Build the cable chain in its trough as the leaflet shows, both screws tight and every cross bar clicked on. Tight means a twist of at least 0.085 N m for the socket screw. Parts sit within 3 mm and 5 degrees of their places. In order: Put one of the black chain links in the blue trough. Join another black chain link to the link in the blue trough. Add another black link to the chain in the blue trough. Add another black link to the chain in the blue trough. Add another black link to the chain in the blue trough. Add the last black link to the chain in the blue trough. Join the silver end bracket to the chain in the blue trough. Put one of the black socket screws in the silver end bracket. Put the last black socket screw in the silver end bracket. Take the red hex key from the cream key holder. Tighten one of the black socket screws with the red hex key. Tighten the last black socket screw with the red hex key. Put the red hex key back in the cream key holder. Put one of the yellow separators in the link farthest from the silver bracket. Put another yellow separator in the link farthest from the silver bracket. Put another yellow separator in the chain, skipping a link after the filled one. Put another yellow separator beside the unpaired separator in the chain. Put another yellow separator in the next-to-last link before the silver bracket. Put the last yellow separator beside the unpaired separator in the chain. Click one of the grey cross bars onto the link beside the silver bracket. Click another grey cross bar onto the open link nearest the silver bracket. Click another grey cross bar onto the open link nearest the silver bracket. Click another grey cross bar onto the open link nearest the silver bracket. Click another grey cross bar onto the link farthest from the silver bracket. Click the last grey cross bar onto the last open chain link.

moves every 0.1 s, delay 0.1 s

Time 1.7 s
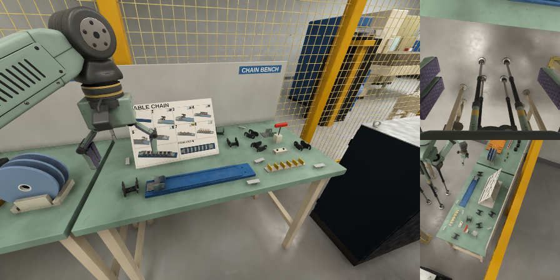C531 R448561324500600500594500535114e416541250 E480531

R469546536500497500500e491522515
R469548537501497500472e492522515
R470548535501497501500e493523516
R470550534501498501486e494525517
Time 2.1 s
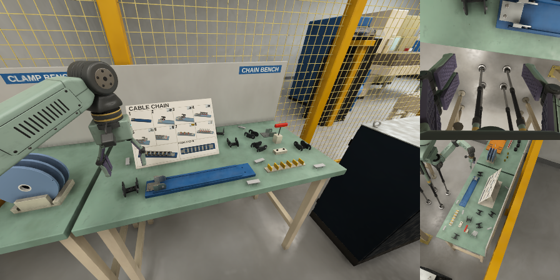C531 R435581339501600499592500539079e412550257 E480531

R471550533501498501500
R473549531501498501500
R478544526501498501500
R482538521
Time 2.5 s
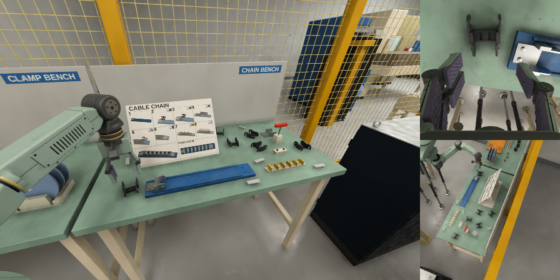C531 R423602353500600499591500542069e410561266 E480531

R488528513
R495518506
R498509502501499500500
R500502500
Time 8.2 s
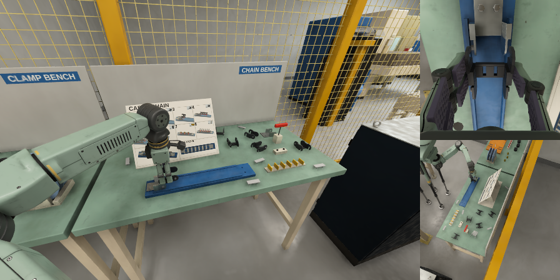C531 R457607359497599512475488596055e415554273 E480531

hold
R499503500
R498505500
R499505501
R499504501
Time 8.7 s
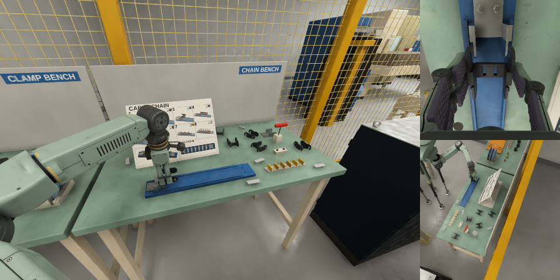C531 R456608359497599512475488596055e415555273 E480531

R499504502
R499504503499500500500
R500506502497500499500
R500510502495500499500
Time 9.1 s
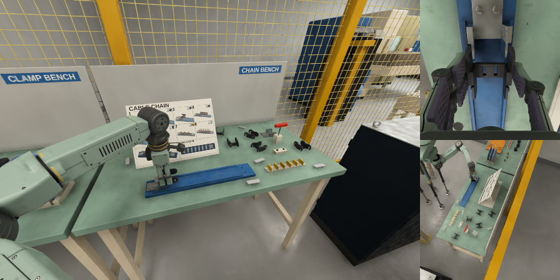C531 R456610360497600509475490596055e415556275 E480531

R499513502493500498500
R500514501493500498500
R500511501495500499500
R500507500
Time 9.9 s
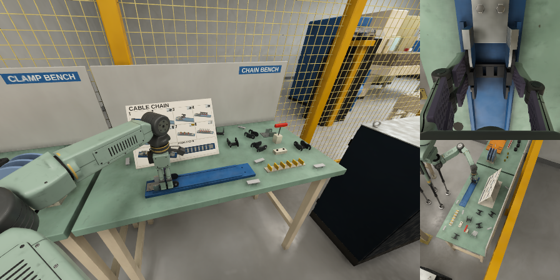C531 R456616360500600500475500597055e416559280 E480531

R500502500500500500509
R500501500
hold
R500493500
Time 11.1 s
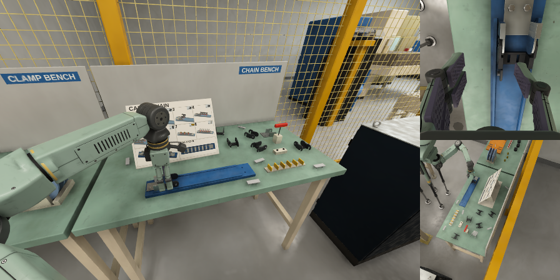C531 R459605350499600500475500597064e415553272 E480531

hold
hold
R500500500
hold
B501499500
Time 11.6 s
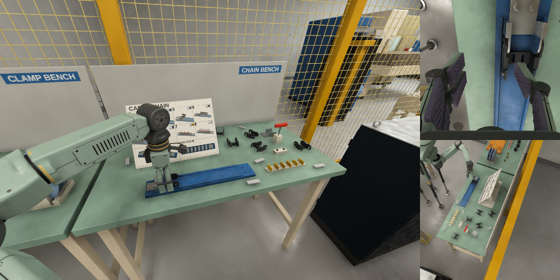C531 R460606349500600500475500597064e414553271 E480531

B502496500
B504491500
R500500500 B507486500
B510481500
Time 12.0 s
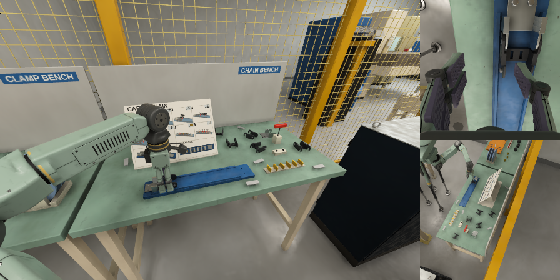C531 R460606349500600500475500597064e414553270 E480531

B512477501
B514473501
B515469500
B517467500
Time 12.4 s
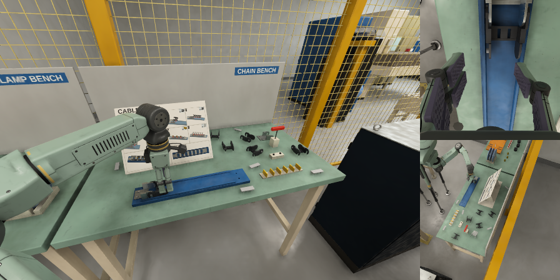C531 R460606348500600500475500597064e414553271 E480531

B519463501
B520461501
B520459500
B522457500
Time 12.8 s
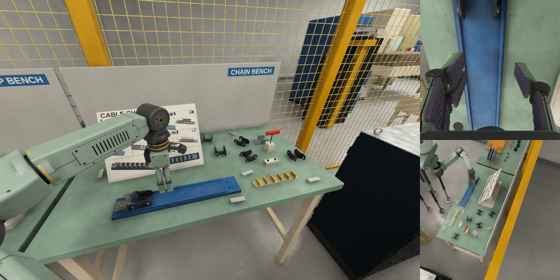C531 R460606348500600500475500597064e413553269 E480531

B522457501
B522457501
B522457501
B521458500
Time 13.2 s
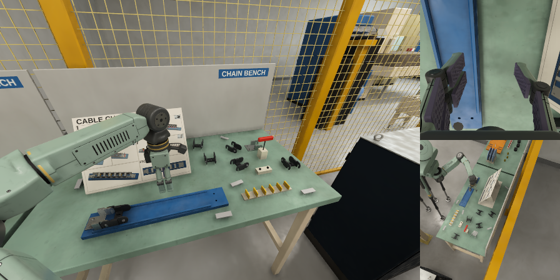C531 R460606349500600500475500597064e413553269 E480531

B520460500
B520461500
B519463501
B517466501
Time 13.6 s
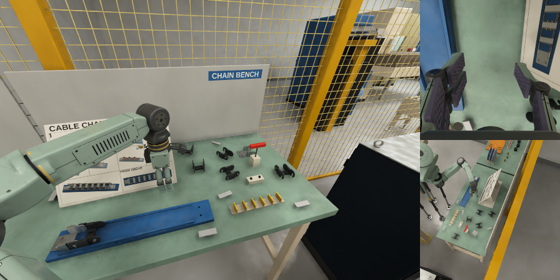C531 R459606348500600500475500597064e413553269 E480531

B516469501
B514473500
B512477500
B509482500
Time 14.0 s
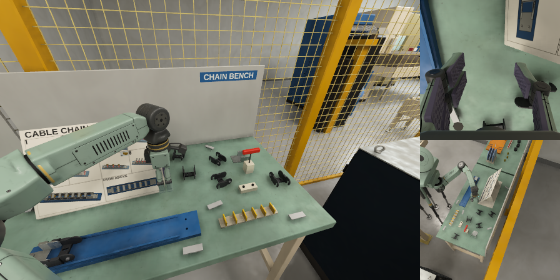C531 R459606348500600500475500597064e413553270 E480531

B507486500
B504491500
B502495500
hold
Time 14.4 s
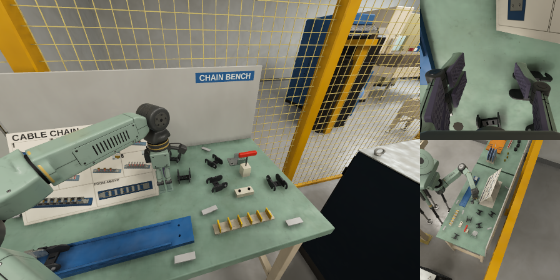C531 R459606348500600500475500597064e414553271 E480531

hold
hold
hold
R499497509500494500500
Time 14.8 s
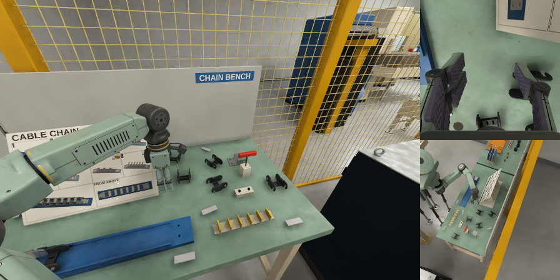C531 R460606348500600500475500597064e414553271 E480531

R497495519500487500503
R498495534500478500500
R498496547500470500500
R498496555500466500500
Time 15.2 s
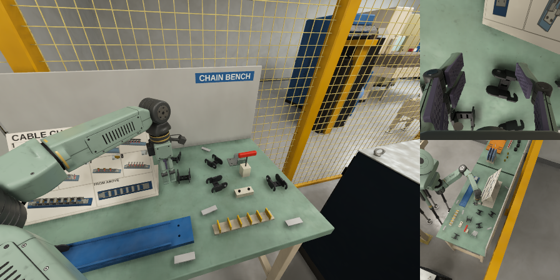C531 R459604359500600499452501588067e418551277 E480531

R497497557501464501500
R494503556501464501500
R491511555501466501500
R491515554501468501503
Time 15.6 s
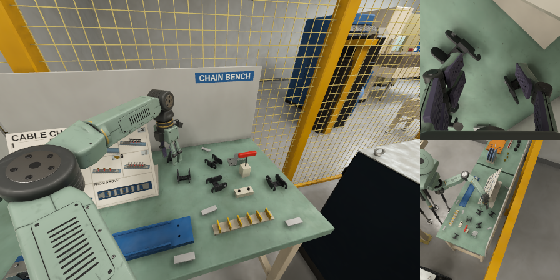C531 R456604384501600498414501551067e429551296 E480531

R493515549502472501500
R496512542502476501500
R498510533501481501500
R499510521501488501500
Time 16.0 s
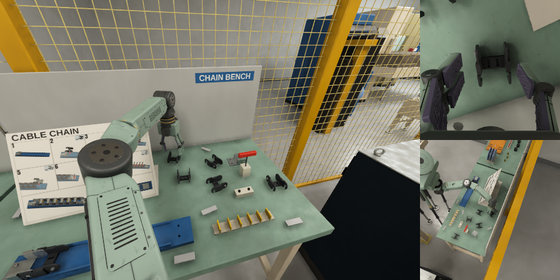C531 R454610405501600499401501510070e448559316 E480531

R500511510501495501500
R499506503
hold
R500500500
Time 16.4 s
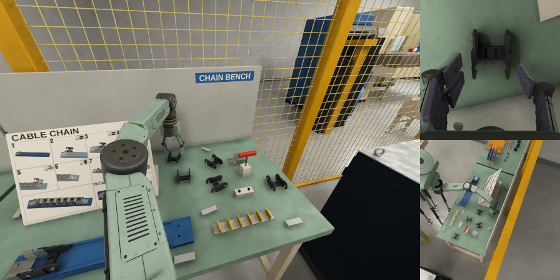C531 R454613407500600499400500506070e450561318 E480531

hold
R500501500
R499502500501500500500
R499504500
R499509500
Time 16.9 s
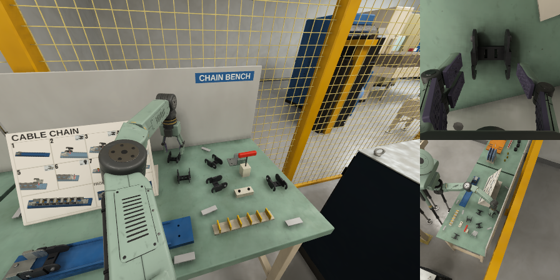C531 R454613407500600500400500506070e449561317 E480531

R500513500
R500513500
R500510500
R500506500
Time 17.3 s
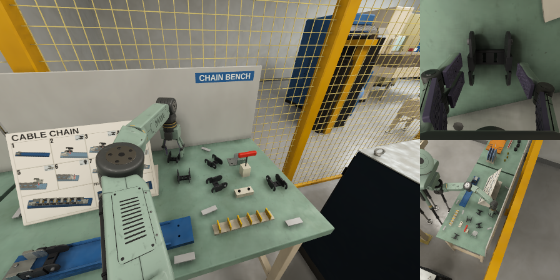C531 R454618407500600500400500506070e448564317 E480531

R500504500500500500475
hold
hold
hold
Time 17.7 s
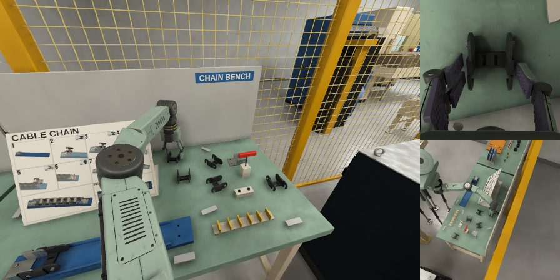C531 R454620407500600500400500506064e447564317 E480531

hold
hold
R500498500
R500489500
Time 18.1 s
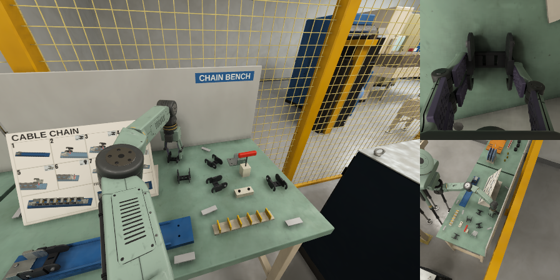C531 R454620407500600500400500506055e447564317 E480531

R501480498500499500500
R504475486500494500500
R507474471500489500500
R509473455500483499500
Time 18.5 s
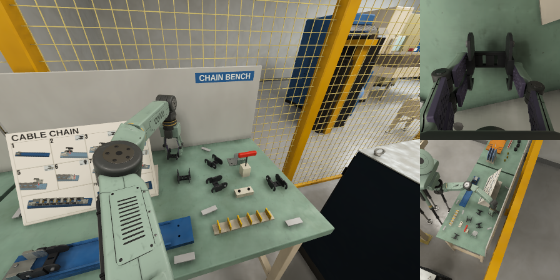C531 R454613405500600500400500502055e446560315 E480531

R513474445499479498500e462479455
R514477440499478497500e462491457
R514480438499476497500e465496456
R510484437499475497500e468501456
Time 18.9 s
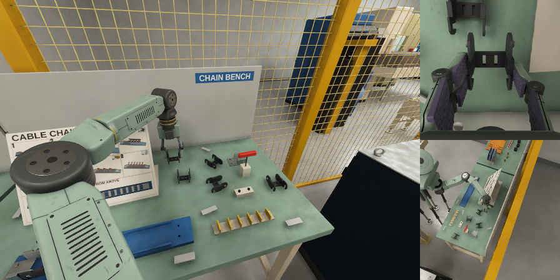C531 R459602383501600502403501474055e430551297 E480531

R505488436499475498500e472498452
R493492436499474498500e473499446
R481494439500473498500e473507443
R468498444500473497500e476510439
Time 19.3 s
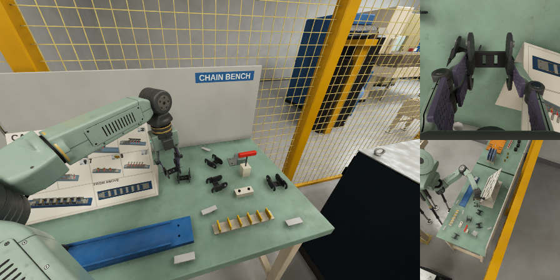C531 R460596353502600504423505437055e414551268 E480531

R459501449500474497500e483507437
R454504451500474498500e489506434
R454506454500474499500e495506436
R454508453500474499500e500507436
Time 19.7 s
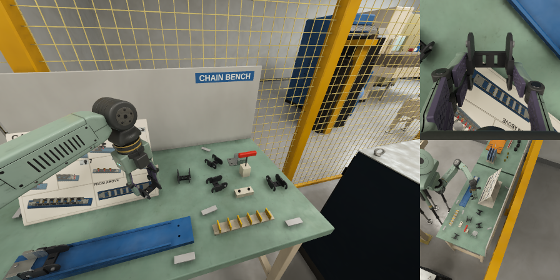C531 R445596333503600507448508415055e409553247 E480531

R456509453501473499500e505507437
R456510452501473500500e509509439
R457509454501474500500
R458508458501476500500
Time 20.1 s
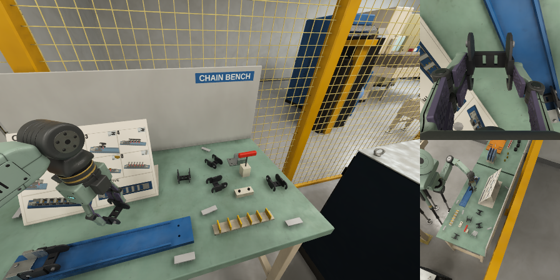C531 R426600313501599510486510402055e411557219 E480531

R462506465500479500500
R467506472500483500500
R474506479500488501500
R484509488500493501500
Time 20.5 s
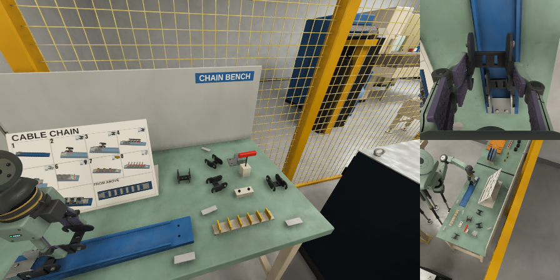C531 R409603297499599512518512402055e417560202 E480531

R494510496500497500500
R499506500
R500502500
hold
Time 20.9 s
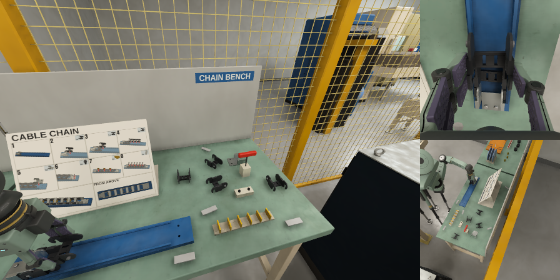C531 R405607294497599511524512404055e418562199 E480531

hold
R500502500501499500500
R500504499
R500505500
R500505501
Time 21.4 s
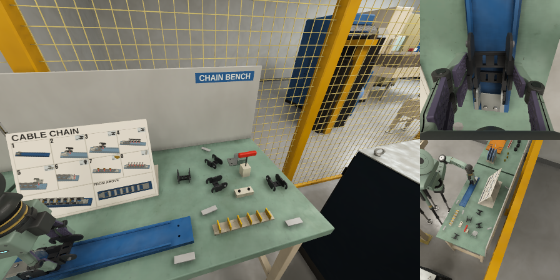C531 R405608294497599512525513404055e419563198 E480531

R500505503
R499504503
R499506502497500500500
R500509501494500499500
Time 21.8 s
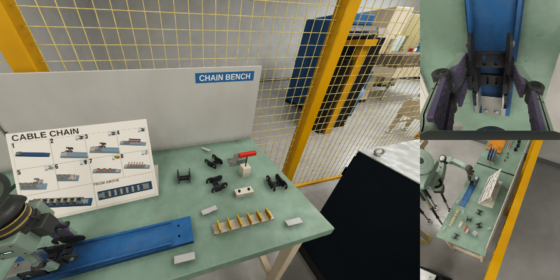C531 R405610295497599512525512404055e418563199 E480531

R500512501493500498500
R500513501492500498500
R500511500
R500508500
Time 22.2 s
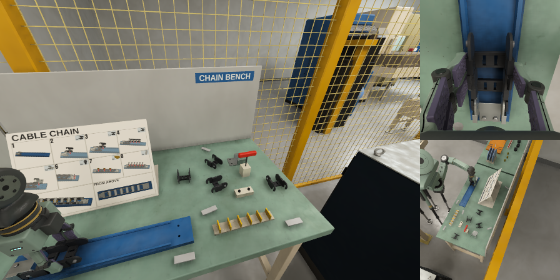C531 R405614295500600502525502403055e415562204 E480531

R500504500
hold
hold
R500502500500500500510
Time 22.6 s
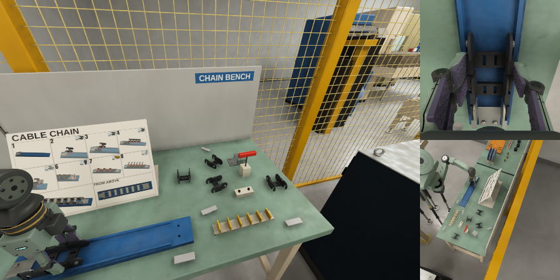C531 R405616295500600500525501403055e415562205 E480531

R500502500500500500509
hold
hold
hold
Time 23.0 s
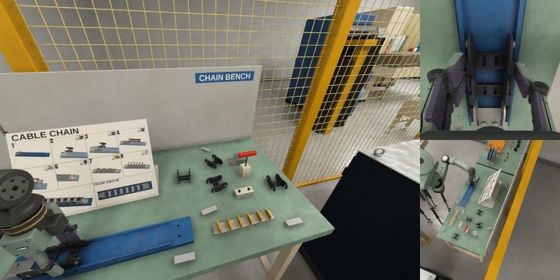C531 R405617295500600500525500403065e415562205 E480531

hold
R500491500
R500475500
R506470506500502500500
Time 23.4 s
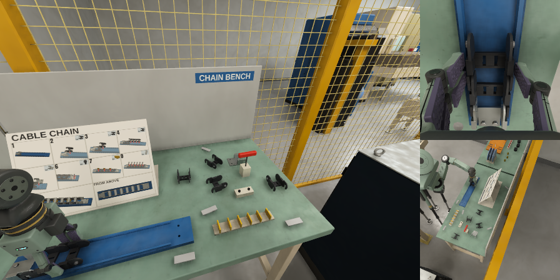C531 R405615295500600500525500403064e415562205 E480531

R518481518500506500500
R529493531500509500500e490495530
R538497541500511500500e488494541
R543497545500513500500e489493548
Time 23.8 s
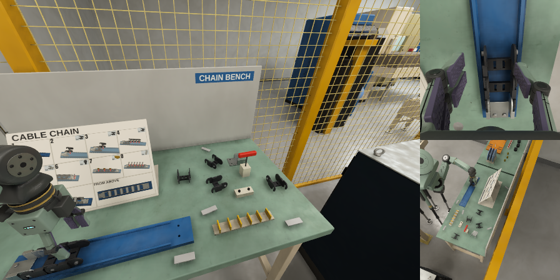C531 R412607302500600501518501402064e414557212 E480531

R545497544500514500500e491494551
R546496545500514500503
R544496544500513500500
R544496545501513499500
